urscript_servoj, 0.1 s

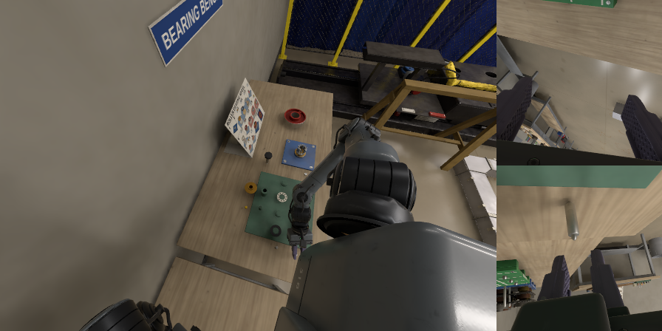R joints -21 65 -55 118 -37 -8 163, -6 -169 939, -32 63 -71, -90 -45 0, 25. L joints 118 19 -123 135 -70 42 11, 200 188 1239, -53 37 -76, -15 -93 -35, 94. Torso joints 649. Base. Head -66 60. Camera 187 -61 1765, 20 -45 -87, -91 -41 0
servoj([-0.3651, 1.1397, -0.9605, 2.0600, -0.6380, -0.1388, 2.8457]) # right
rq_move(186) # right
servoj([2.0559, 0.3289, -2.1384, 2.3530, -1.2134, 0.7417, 0.1952]) # left
rq_move(0) # left
set_torso([0.649])
set_base([0.000, 0.000, 0.0000])
set_head([-1.1505, 1.0517])

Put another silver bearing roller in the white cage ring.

servoj([-0.3554, 1.1067, -0.9663, 2.0071, -0.6442, -0.1275, 2.8209]) # right
set_head([-1.1490, 1.0515])
